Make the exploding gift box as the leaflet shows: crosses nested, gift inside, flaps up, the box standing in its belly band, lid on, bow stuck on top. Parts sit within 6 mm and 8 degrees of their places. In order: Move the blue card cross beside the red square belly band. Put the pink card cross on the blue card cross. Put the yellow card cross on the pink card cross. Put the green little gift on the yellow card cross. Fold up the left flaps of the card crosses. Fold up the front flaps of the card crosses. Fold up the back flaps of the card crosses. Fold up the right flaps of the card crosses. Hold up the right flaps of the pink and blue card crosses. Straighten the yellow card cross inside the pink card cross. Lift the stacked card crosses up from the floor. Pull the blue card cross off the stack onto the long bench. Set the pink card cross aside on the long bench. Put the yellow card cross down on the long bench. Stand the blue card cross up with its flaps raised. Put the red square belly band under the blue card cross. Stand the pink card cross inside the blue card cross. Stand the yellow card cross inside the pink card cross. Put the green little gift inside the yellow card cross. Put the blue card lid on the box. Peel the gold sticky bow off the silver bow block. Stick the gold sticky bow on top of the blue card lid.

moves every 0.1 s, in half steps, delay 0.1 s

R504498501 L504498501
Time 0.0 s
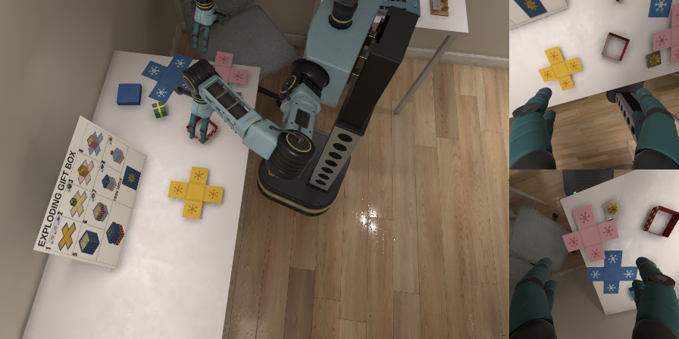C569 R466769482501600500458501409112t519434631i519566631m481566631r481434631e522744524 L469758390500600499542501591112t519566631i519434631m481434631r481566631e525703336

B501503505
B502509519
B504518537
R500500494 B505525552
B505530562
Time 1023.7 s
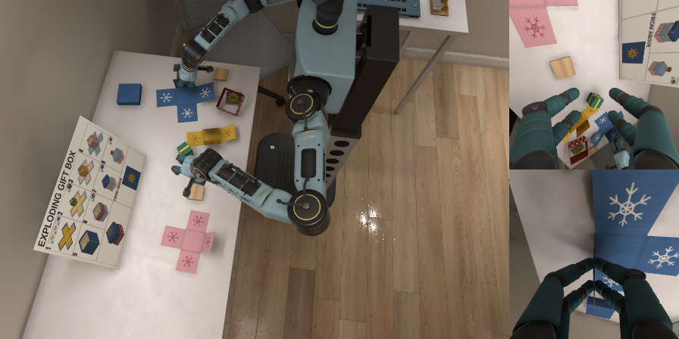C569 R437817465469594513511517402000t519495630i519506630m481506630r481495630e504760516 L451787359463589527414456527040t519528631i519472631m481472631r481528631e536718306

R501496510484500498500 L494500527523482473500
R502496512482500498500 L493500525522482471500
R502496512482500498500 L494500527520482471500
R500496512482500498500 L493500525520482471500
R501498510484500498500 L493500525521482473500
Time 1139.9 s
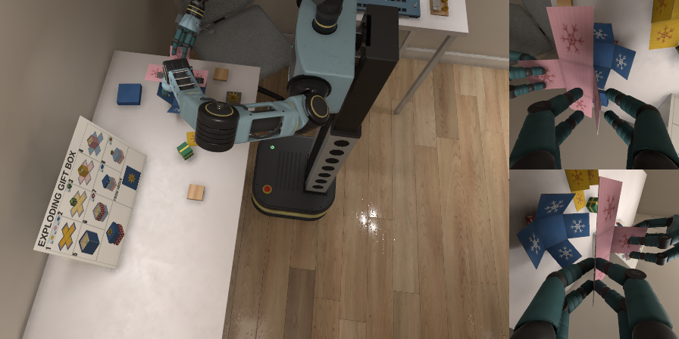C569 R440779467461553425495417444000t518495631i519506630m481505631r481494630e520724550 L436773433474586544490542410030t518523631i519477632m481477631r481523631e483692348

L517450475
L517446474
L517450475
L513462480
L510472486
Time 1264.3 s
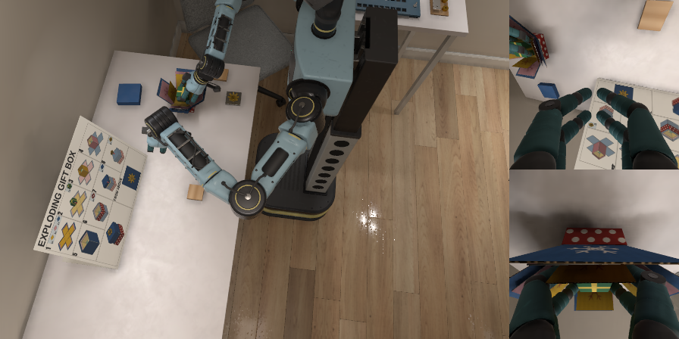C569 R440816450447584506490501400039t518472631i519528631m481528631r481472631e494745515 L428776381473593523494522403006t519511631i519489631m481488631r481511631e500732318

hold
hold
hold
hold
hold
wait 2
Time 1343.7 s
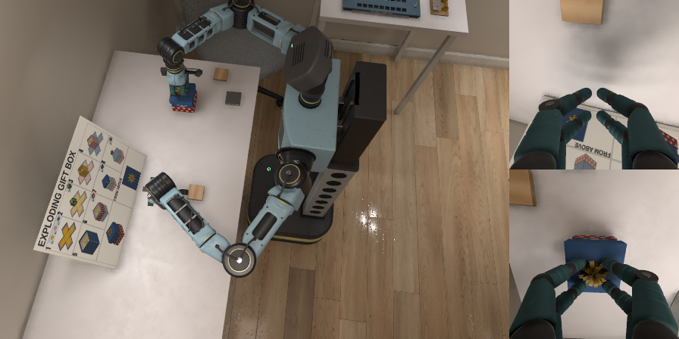C569 R437808450500600501494501400023t519481630i519519630m481520631r481480630e494763500 L423814349473593523494522403006t519511631i519489631m481488631r481511631e494770286

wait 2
Rt499504499i501491497m501491497r501509497
Rt500501500i500497499m500497499r500503499
Rt500499500i500501500m500501500r500499500
Rt500497500i500503500m500503500r500497500
Rt500495500i500505500m500505500r500495500
Rt500487500i500514500m500513500r500487500
Rt500488500i500515500m500514500
Rt499492500i500515500m500514500r500493500
Ri500511500
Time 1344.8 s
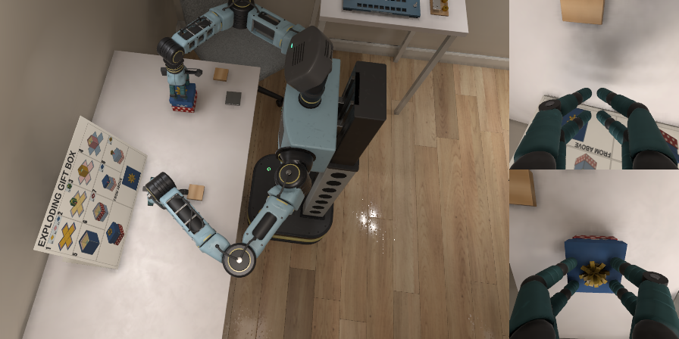C569 R437808450500600500494500400048t519468630i519532631m481532631r481468631e494763500 L423814349473593523493522403006t519511631i519489631m481488631r481511631e494770286

Rm500501500
Rt500501500i500500501r500501500
Rt500504500i500491500m500492500r500506500
Rt500508500i500484499m500487499r500512499
Rt500509499i500482498m500486498r500513498
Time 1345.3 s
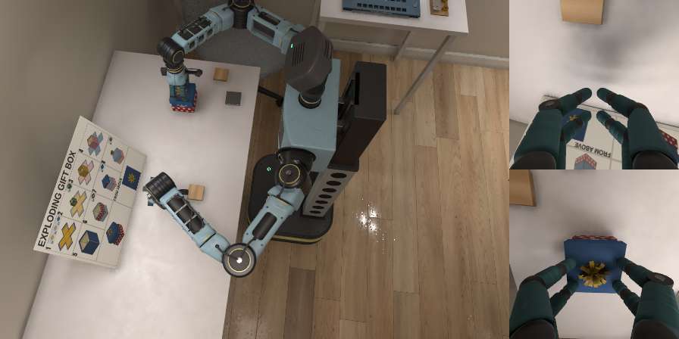C569 R437808450500600500494500400051t518469631i519536631m481533631r481470631e494763500 L423814349473593523494522403006t519511631i519489631m481488631r481511631e494770286

Rt500497500i500500501m500502500r500495500
Ri500506501m500507501r500490501
Rt500493501
Ri500507501r500495501
R500494502t500490500i500516499m500511500r500489500
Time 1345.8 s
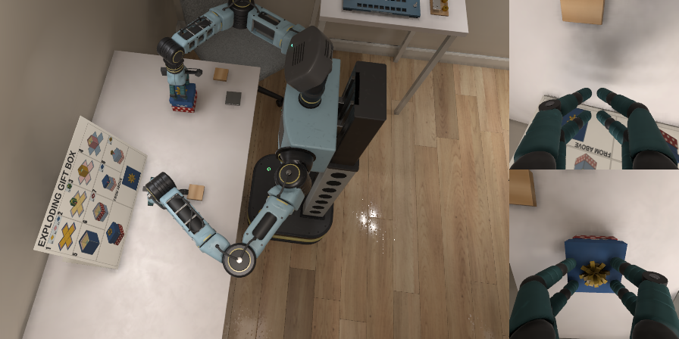C569 R437808450500600500494500400047t518468631i519530631m481532631r481468631e494763500 L423814349473593523493522403006t519511631i519489631m481488631r481511631e494770286

R500484502t500485500i500524499m500516500r500484500
R502468502i500520499
R502452502i500507500
R507444505t500497500i500499500
R509440507
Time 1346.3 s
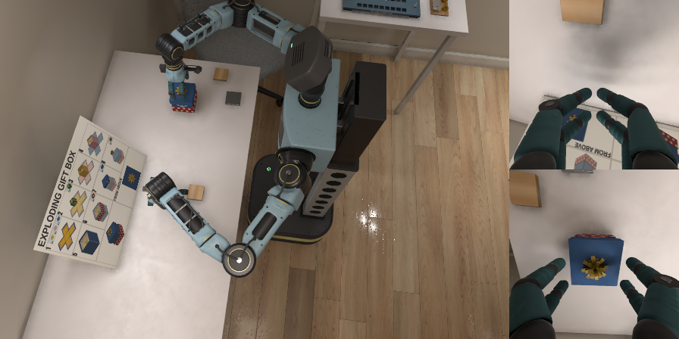C569 R437803450500600501494501400082t518453631i519551631m481547631r481453631e494761500 L423814349473593523494522403006t519511631i519489631m481488631r481511631e494770286

R514444514
R523450523
R531460532
R536468540
R540474545
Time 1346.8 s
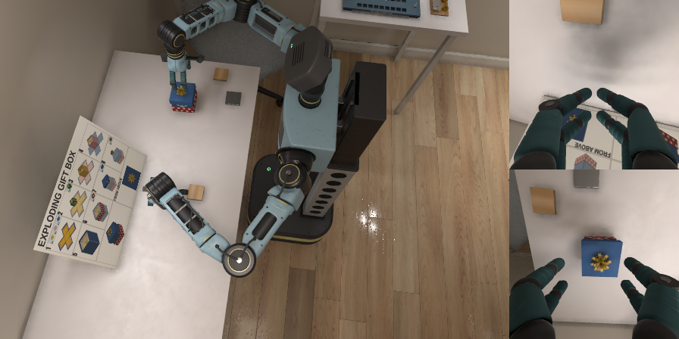C569 R441793454499600500494500400081t518452631i519549631m481548631r481452631e496757502 L423814349473593523493522403006t519511631i519489631m481488631r481511631e494770286

R541476549
R541476549e539486537
R543476549e543478536
R543476547
R543476549
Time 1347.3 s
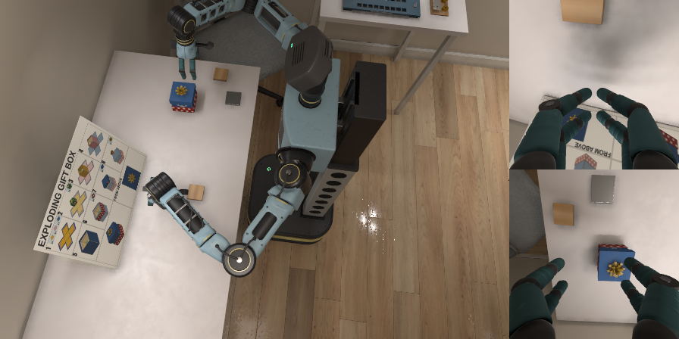C569 R449788464499600500494500400081t518452631i519549631m481548631r481452631e504755511 L423814349473593523493522403006t519511631i519489631m481488631r481511631e494770286

R541476549
R541476547
R541476547e542492525
R541476547
R539474547
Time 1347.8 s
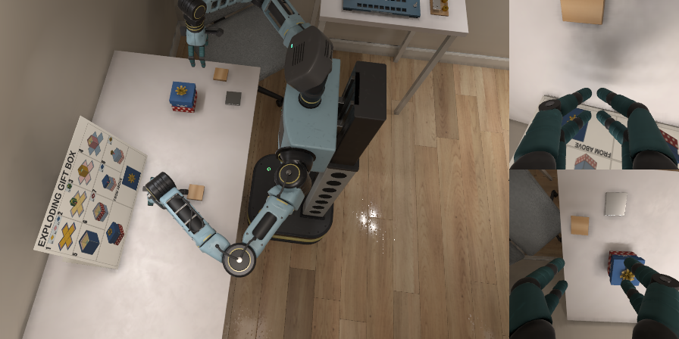C569 R457783473499600500494500400081t518452631i519549631m481548631r481452631e513754517 L423814349473593523493522403006t519511631i519489631m481488631r481511631e494771286

R539474547
R538474545
R536478542
R531482534
R526488527
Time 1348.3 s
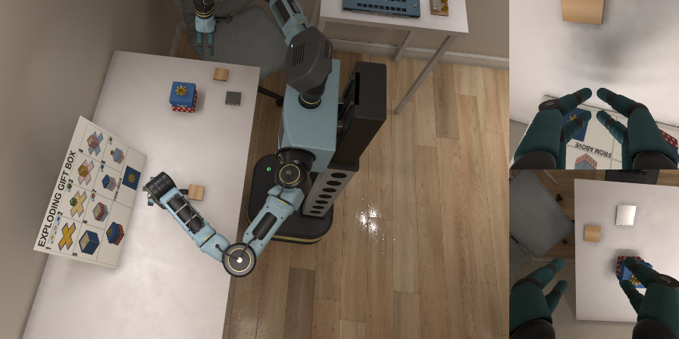C569 R464778483500600500494500400081t518452631i519549631m481548631r481452631e522753522 L423814349473593523493522403006t519511631i519489631m481488631r481511631e494771286

R518492516
R511496509
hold
hold
R502498500
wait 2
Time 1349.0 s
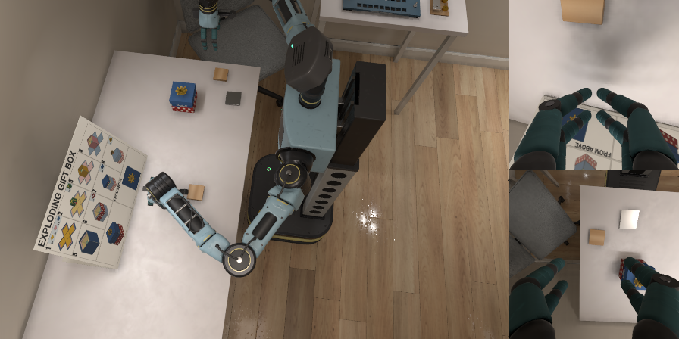C569 R467777486500600500494500400081t518452631i519549631m481548631r481452631e526754523 L423814349473593523493522403006t519511631i519489631m481488631r481511631e494771286

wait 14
L506492503t500506500i500494500m500494500r500506500
L513486506t500518500i500482500m500482500r500518500
L523474509t500529500i500471500m500471500r500529500
L530466512t500530500i500469500m500469500r500531500
L536460515
L539458519
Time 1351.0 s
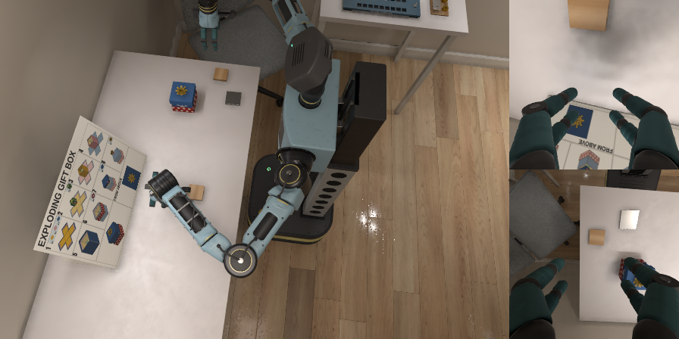C569 R467777486500600501494501400081t518452631i519549631m481548631r481452631e526754523 L426811350472593523494522403057t519538632i519465632m481464632r481536632e495770286

L539458519
L537460519
L534464515
L530468512
L523474509
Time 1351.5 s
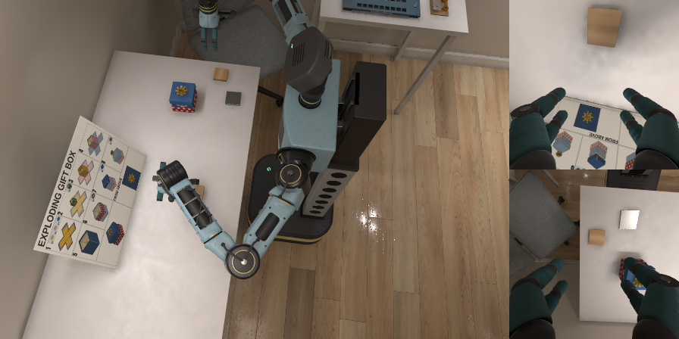C569 R467777486500600500494500400081t518452631i519549631m481548631r481452631e526754523 L433802354472593523494522403079t519548631i519453631m481452631r481547631e496768285

L517482508
hold
hold
hold
hold
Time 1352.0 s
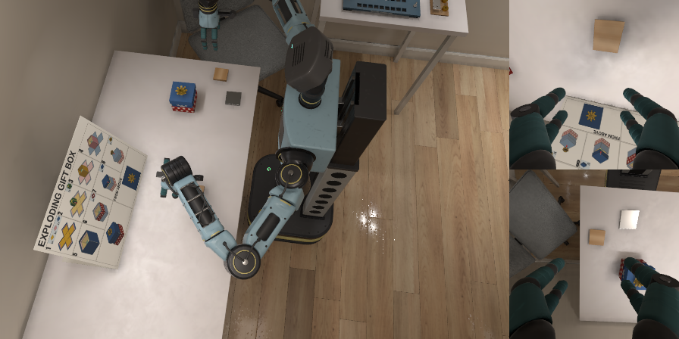C569 R467777486500600501494500400081t518452631i519549631m481548631r481452631e526754523 L436799355472593523494522403079t519548631i519453631m481452631r481548631e496767285

hold
hold
hold
L502500498
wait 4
L502498500
hold
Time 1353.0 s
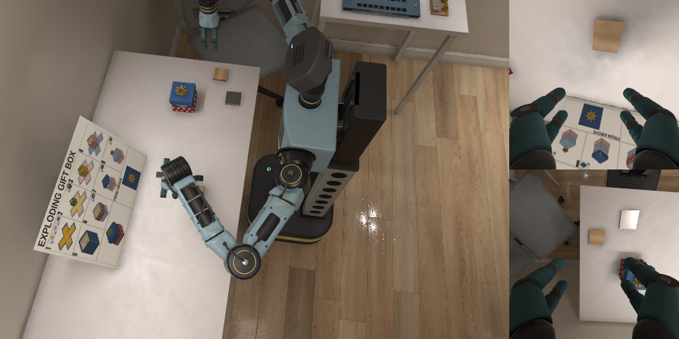C569 R467777486500600501494500400081t518452631i519549631m481548631r481452631e526754523 L436799355473593523494522403079t519548631i519453631m481452631r481548631e496767285

hold
hold
hold
hold
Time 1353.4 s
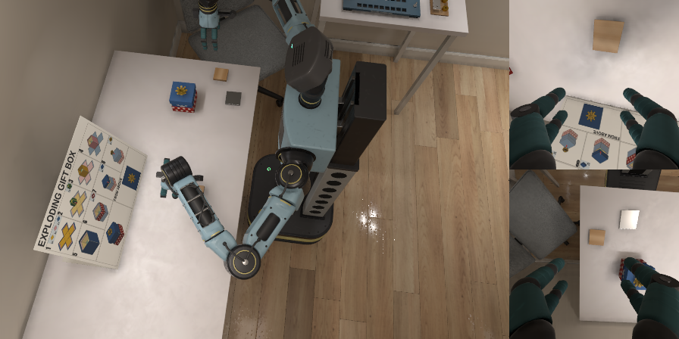C569 R467777486500600501494501400081t518452631i519549631m481548631r481452631e526754523 L436799355473593523494522403079t519548631i519453631m481452631r481548631e496767285

hold
hold
hold
hold
hold
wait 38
done
